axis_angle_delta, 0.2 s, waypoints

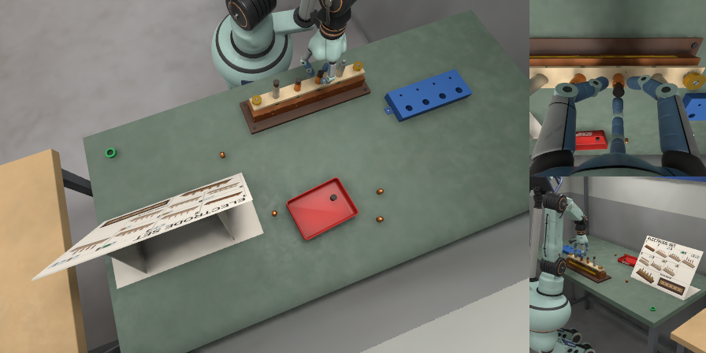R 231 155 114, 0 0 -100, 35 94 0, 32, tips 0 -24 146, 21 12 146, -21 12 147. Base. Camera 717 -91 760, -30 4 -95, 19 98 -2

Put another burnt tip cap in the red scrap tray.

position: 0.0 0.0 0.0; gripper: 2.3; thumb: 0.0 0.4 0.0; index: -0.4 -0.2 0.0; middle: 0.5 -0.3 0.0
base: 0.0 0.0 0.0
